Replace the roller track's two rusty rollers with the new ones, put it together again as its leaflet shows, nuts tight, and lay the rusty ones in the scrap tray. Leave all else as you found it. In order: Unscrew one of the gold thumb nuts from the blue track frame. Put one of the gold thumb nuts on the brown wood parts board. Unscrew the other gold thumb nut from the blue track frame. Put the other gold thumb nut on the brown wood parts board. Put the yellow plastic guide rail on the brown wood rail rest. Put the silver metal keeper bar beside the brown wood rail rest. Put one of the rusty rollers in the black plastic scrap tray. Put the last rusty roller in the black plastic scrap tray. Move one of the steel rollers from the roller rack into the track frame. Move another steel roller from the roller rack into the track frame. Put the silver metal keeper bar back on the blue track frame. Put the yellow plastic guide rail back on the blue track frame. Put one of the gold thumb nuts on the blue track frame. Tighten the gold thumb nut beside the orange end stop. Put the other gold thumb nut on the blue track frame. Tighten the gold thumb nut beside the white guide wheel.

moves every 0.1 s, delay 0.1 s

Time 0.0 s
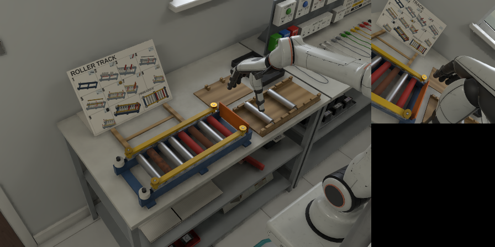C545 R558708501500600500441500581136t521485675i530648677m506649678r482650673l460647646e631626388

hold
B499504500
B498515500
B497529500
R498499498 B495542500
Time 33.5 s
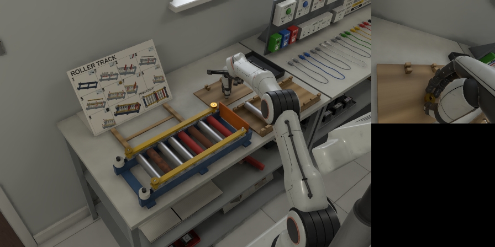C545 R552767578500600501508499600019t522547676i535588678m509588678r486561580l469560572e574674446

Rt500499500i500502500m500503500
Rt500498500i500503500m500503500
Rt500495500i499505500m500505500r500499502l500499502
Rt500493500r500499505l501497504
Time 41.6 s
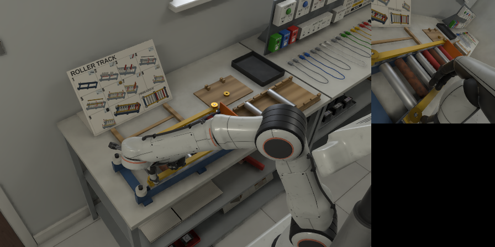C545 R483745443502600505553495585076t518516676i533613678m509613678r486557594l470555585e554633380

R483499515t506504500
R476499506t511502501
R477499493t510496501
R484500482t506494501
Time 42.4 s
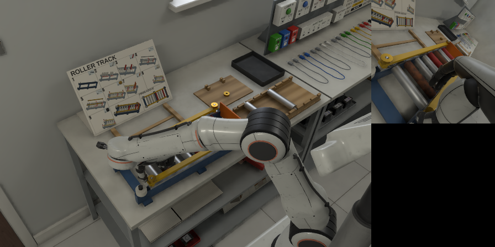C545 R475745442503600505554494584073t530519677i533613678m509613678r486557594l470555585e548636381

R522500508t491502499
R516499517t494507499
R504499522t498509500
R493499521t502510500
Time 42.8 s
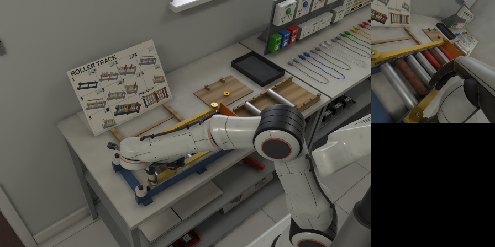C545 R483745443503600505553494584080t517512676i533613678m509613678r486557594l470555585e554633380

R483499515t506508500
R477499507t510504501
R479500493t511497501
R485500481t508493501
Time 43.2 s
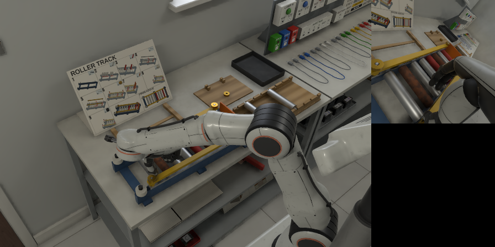C545 R478745450503600504553494585063t517529675i533613678m509613678r486557594l470555585e549636384

R497499476t504489501
R509499477t498488501
R519499485t494490501
R524499495t491495500
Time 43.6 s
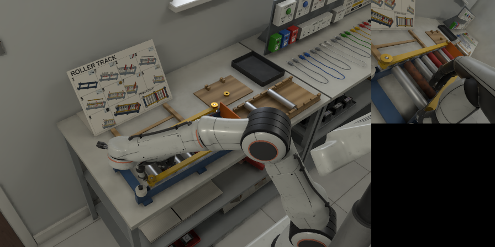C545 R475745442503600505554494584072t531520677i533613678m509613678r486557594l470555585e548636381

R522499507t491502500
R516499517t493506499
R504499522t497509499
R492500522t501510500
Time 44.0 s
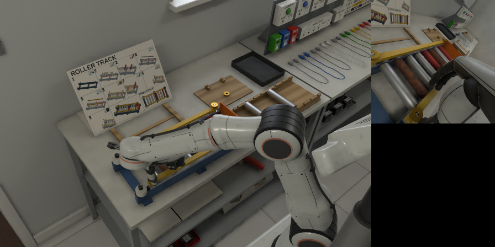C545 R483745443503600505553494584081t517511677i533613678m509613678r486557594l470555585e554633380

R482499516t506509500
R477498507t512505501
R477498494t515498502
R485500482t510493501
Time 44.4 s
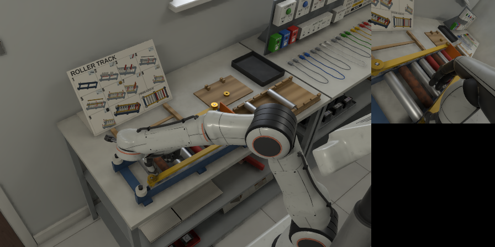C545 R478744450504600504553494585063t516528675i533613678m509613678r486557594l470555585e549636384

R498500476t505490501
R508500477t500490501
R509499485t496491501
Rt492495500
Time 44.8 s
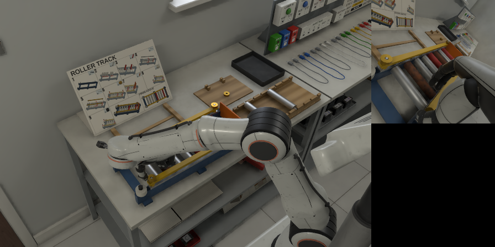C545 R474744442503600505554494584071t531521677i533613678m509613678r486557594l470555585e548636381

Rt492499500
Rt493502499
R503499499t495503499
R513499495t497504499
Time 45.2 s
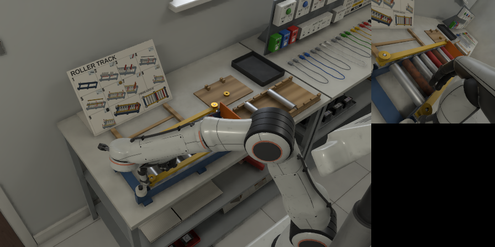C545 R476744440503600505553494584077t522515677i533613678m509613678r486557594l470555585e549636380

R523499494t499504500
R522499507t499505500
R514499522t501502500
R501499527t502501500
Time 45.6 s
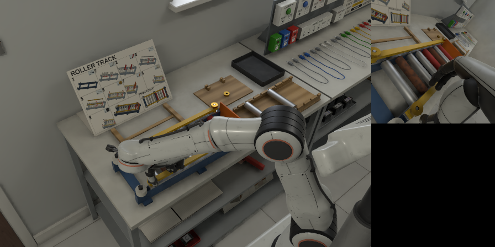C545 R482744440503600505553494584072t519519676i533613678m509613678r486557594l470555585e554633379

R490499522
R481499513501500500500t506499501
R477500503t507496501
R479500490t507493501
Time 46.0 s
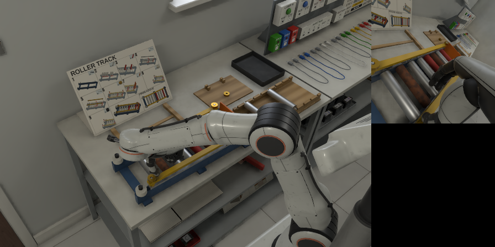C545 R480744450503600504553494585066t517526676i533613678m509613678r486557594l470555585e551635383

R485500480t505490501
R499499475t500489501
R512500476t497491500
R520499486t496497500
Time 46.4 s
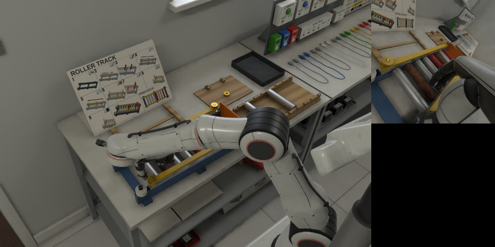C545 R474744443504600505553494584074t527518677i533613678m509613678r486557594l470555585e547637382

R523499497t495501500
R520499508t496503500
R515499517t497505500
R504499522t499507500
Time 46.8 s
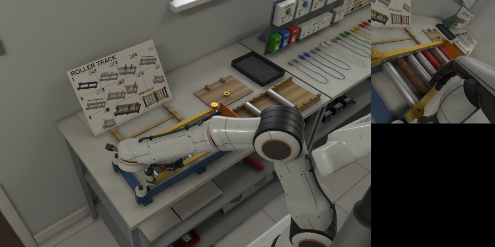C545 R482744441503600505553494585080t521512677i533613678m509613678r486557594l470555585e554633380

R493499522t502508500
R483499515t506508500
R477499506t511505500
R477499493t513498501
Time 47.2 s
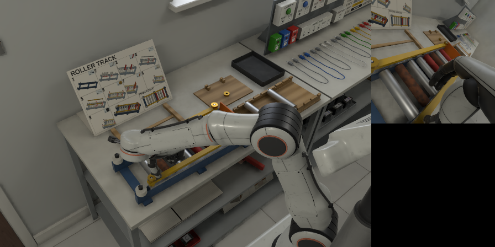C545 R481744449504600504552494585067t512525676i533613678m509613678r486557594l470555585e551635383

R483500481t508493501
R496500476t502492500
R506500478500500501500t497498500i500497500m500497500
R505500481497500502500t494503500i500499500m500499500
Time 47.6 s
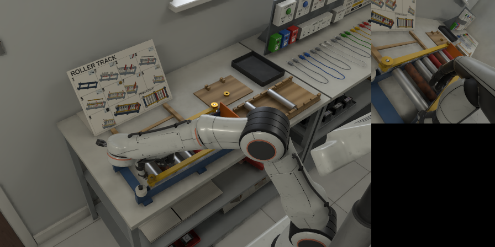C545 R474744444504600505553494584070t528522677i533613678m509613678r486557594l470555585e547637382

R497502484494500503500t494510500i500497500m500497500r500501497l501501498
R493501487t497514499i500496500m500496499r500500496l501501496
R494499489t499512499i500495500m500495499r500500496
R498499493499500501500t499499500i500498500m500498500r500500502l500499502
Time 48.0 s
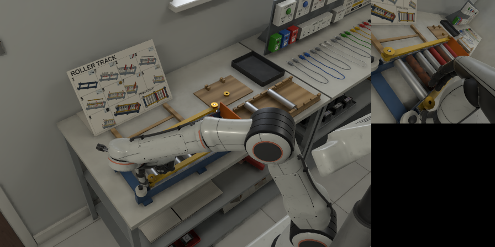C545 R473745436501600501554499584060t522529676i533610678m509610678r486557592l470556583e549636380

Rt499500501i500495500m500495501
R501499500t499505501i500490500m500490501
Rt500509500i500488500m500488500
Rt500504500i500495500m500494500
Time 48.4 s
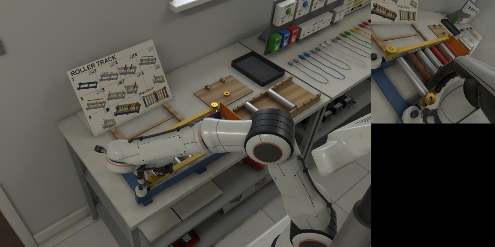C545 R472745435500600500554500584048t521533677i533603678m509603678r486557594l470555584e548636379

Rt500503500i500495500m500495500
Rt500504499i500497499m500498499r500500499l500500499
Rt500501500i500498500m500498500r500501500l501500500
Rt500504499i500498499m500498499r500500499
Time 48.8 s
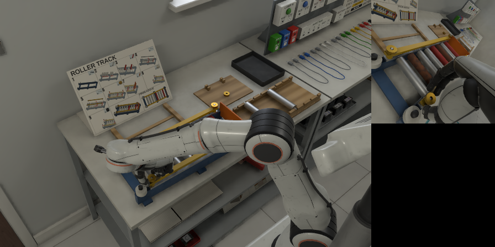C545 R472745434500600500554500584033t521540677i533594678m508594678r486557594l470555584e548636379

Rt501508498i500496499m500496499r500500496l501501497
Rt500503500i500496500m500496500r500500501l500500501
R502498500t500506501i500492501m500492501r500500501l500500501
Rt499495501i500491501m501490501
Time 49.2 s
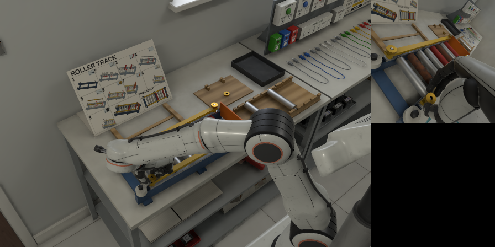C545 R472745434500600500554500584024t522545675i533590677m508591677r486557591l470556583e548636379

Rt500500499i500501500m500501500
Rt501508497i499502498m500501498r500501497l500501497
Rt502517496i499500498m499499497r500500496l501500496
Rt501514496i499496498m500496497r500500496l501501496
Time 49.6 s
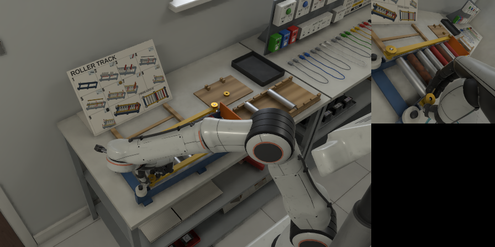C545 R472745435500600500554500584023t522544676i533588678m509588678r486557593l470556584e549636379

Rt501513497i499493499m500494498r500500496l501501496
Ri499492498r500500496
Ri499493498r500501496l500501497
Rr500501496l500501497
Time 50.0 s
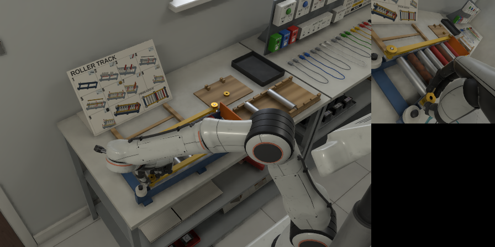C545 R472745434500600500554500584020t522547676i533588678m509588677r486557587l470557578e549636379

Rr499501496l500501497
Rr499501496l500501497
hold
Rr500502497l500501498
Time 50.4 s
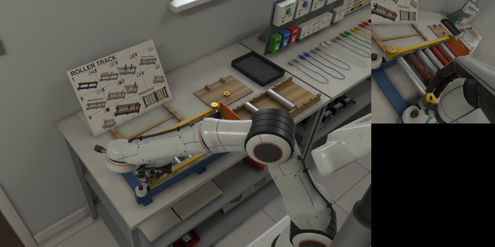C545 R472745434500600500554500584020t522546676i533588677m509587677r486558582l469558575e549636379

R501497500
R501495500
R502494501
R502493500
